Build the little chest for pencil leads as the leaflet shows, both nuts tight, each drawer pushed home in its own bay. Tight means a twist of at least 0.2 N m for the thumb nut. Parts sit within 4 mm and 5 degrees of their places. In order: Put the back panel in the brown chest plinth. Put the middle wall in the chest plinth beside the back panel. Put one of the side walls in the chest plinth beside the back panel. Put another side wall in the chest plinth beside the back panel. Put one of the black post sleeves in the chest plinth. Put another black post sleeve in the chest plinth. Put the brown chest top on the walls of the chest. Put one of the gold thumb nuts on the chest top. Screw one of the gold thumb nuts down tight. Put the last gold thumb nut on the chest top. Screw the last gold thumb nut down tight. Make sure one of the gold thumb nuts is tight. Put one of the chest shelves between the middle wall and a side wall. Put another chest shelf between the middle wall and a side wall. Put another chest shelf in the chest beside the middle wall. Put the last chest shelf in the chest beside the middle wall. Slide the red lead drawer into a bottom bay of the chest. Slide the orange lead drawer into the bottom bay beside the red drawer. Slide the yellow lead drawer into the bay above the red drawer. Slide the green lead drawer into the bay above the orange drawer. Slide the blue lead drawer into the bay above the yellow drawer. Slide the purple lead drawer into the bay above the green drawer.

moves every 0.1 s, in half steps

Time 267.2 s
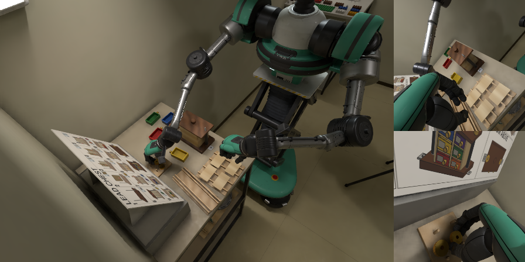C550 R434709380499600500401499517018t515530624i524563625m506563626r490543556l478541551e491633451 L518661349493600494558500418013t515467624i524439625m507439625r490460566l479461560e606640355

R500486500 L504498498
R500470500 L505500495
R502454502500498500500 L507500493
R507444505500494500500 L511498491
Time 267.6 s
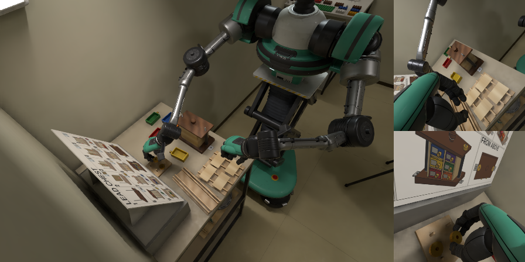C550 R434701380499600499401499516018t515530624i524563625m506563626r490543556l478541551e488631453 L519661348493600494558500418013t515467624i524439625m507439625r490460566l479461560e607640354

R513436507500488500500t500510497i499496499m500495497e469482544 L513498488
R519434510502482498500t500511497i499495499 L510498487
R522434512502478498500t500513497m500494498 L510498487
R523436511500476500500t500514496i499493498m500493497 L512500486
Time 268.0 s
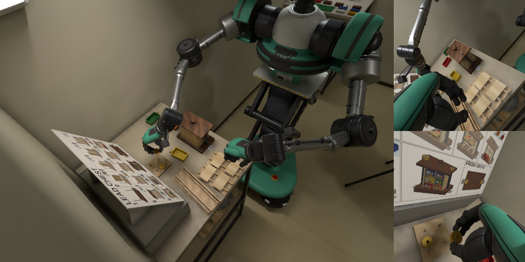C550 R438687382499600500400499502018t515531624i523564625m506563625r490543556l478541551e481626464 L522661345493600494558500418013t515467624i524439625m507439625r490460566l479461560e609639354

R525438509500474500500 L512500486
R529440509500474498500 L510500487
R527438509500474498500 L510500487
R527442511502474500500 L512498486
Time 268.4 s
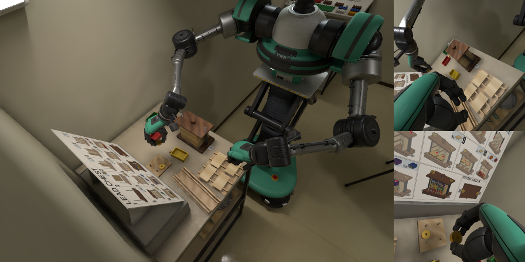C550 R444674384499600499402499482017t514531624i524563625m506563625r490543556l478541551e476621473 L524661342493600494558500418013t515467624i524439625m507439625r490460566l479461560e610639353

R532454512502472500500 L513498488
R536466512500472498500 L511500489
R538478514500470498500 L509500489
R542486513500470500500 L507498491
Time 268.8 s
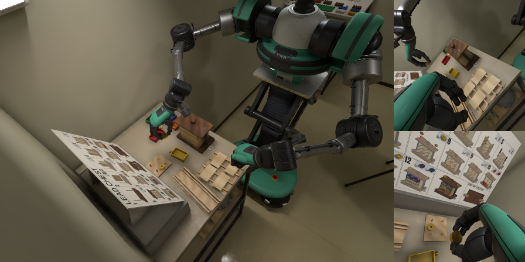C550 R452667387499600500408499461017t514531624i524563625m506563625r490543556l478541551e474618482 L526661340493600494558500418013t515467624i524439625m507439625r490460566l479461560e612639353

R542492513500470500500 L505498493
R542494513500470498500 L503500496
R542494515500468498500 L504500498
R544492515502468500500
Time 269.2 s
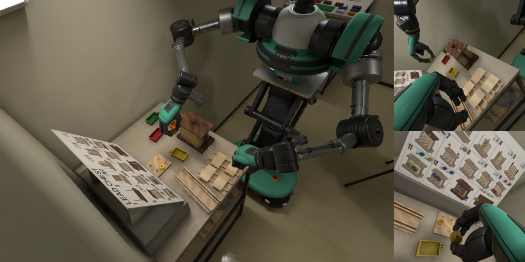C550 R461666390499600499420499441017t514531624i524563625m506563625r490543556l478541551e473617490 L527661339493600494558500418013t515467624i524439625m507439625r490460566l479461560e612639353

R544494513502470500500
R544494511500470498500 L500500500
R544494515500468498500
R544494517500468500500
